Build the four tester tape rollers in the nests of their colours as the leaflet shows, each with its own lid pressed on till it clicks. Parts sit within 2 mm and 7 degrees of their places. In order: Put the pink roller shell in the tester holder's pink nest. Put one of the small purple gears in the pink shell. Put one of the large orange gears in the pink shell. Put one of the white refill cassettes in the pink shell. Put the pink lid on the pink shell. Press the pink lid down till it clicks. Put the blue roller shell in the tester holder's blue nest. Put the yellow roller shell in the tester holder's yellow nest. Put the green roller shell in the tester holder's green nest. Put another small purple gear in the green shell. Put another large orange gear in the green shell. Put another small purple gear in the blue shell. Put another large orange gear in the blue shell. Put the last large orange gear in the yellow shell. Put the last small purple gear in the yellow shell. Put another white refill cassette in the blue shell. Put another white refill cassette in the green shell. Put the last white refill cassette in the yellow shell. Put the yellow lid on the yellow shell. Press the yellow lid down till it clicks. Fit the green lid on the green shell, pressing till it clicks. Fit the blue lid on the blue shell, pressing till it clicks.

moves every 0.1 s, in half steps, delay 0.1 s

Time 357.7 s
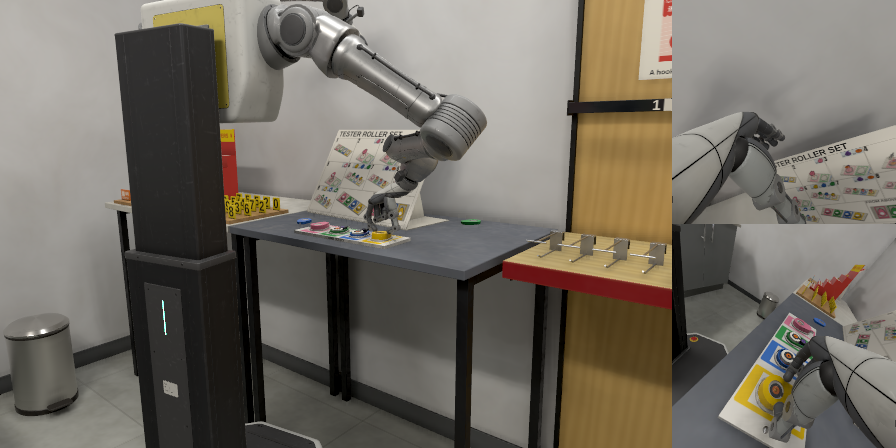C511 R527581617494600493426500568021t515524622i517574624m507549567r489546560e555509521 L516464711500600500450500414104t509510633i525388635m507387635r489387631e416405698

R499504498t500513497
Rt500513497
Rt500513497
Rt500513497
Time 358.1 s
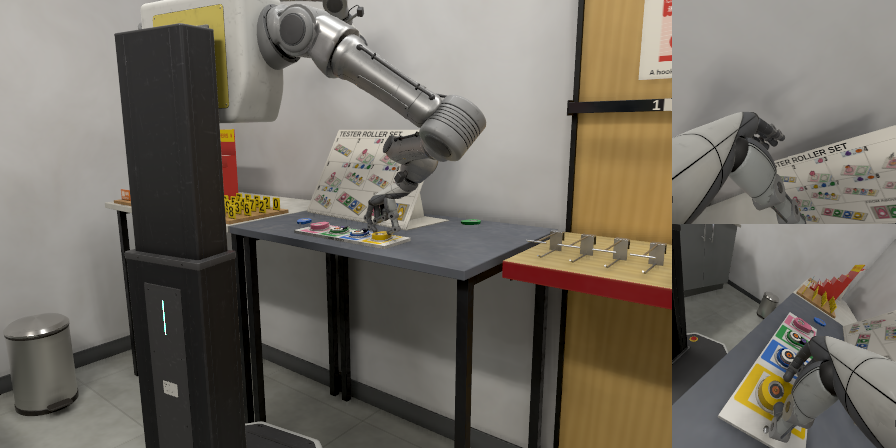C511 R527582617494600494426500567021t515524622i517573624m507549567r489546560e555509521 L516464711500600500450500414104t509510633i525388635m507387635r489387631e416405698

Rt500513497
Rt500514496
Rt500514496
Rt500510498i502490497
R499500498t500503499i500497499
R499498498t500499500i500501500
hold
R497498500t500498500i500501500
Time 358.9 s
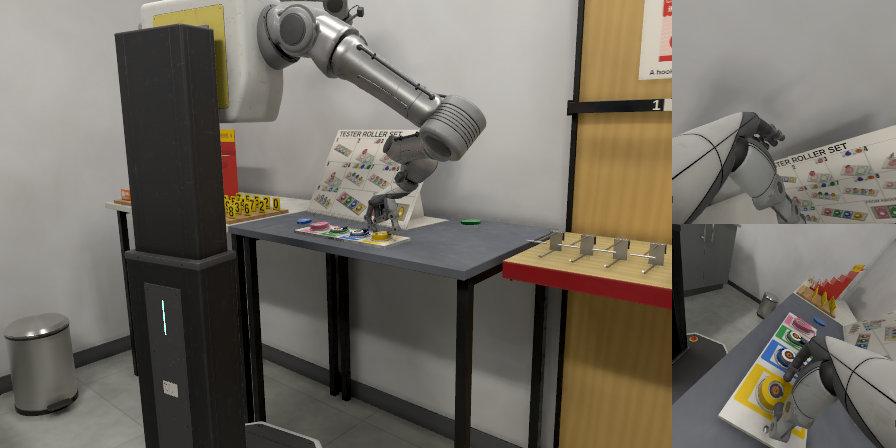C511 R527582617494600494426500567021t515524622i517574624m507549567r489546560e555509521 L516465711500600500450500414104t509510633i525388635m507387635r489387631e416405698

R497496500t500498500i500502500
R497492500t499496500i499504500
R498484501t499493502i499509500m500499504r500499504
R502478503t499495502i499508501m500499506r500499506e502496503
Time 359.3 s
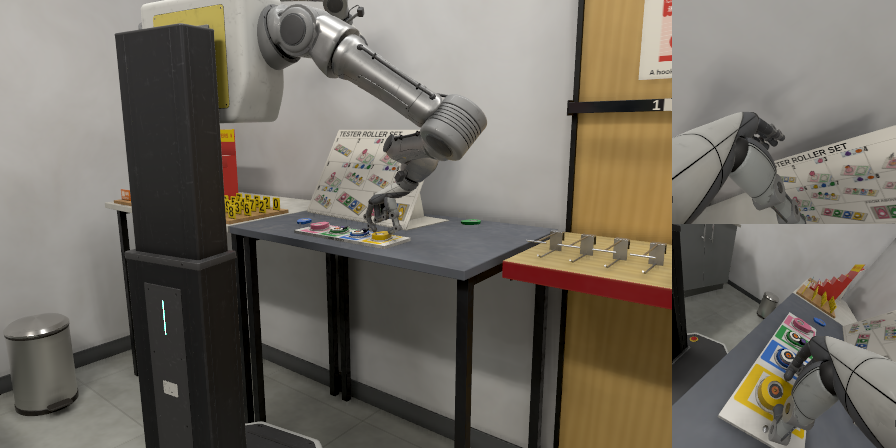C511 R527581617494600493426500568026t515521622i517577624m507549567r489546560e555509521 L516465711500600500450500414104t509510633i525388635m507387635r489387631e416405698

R514472512t500498501m500500506r500499506
R524472520t500501499i500501500m500500507r500499506
R533478528m500500506r500499505
R537484530m500499505r500499504
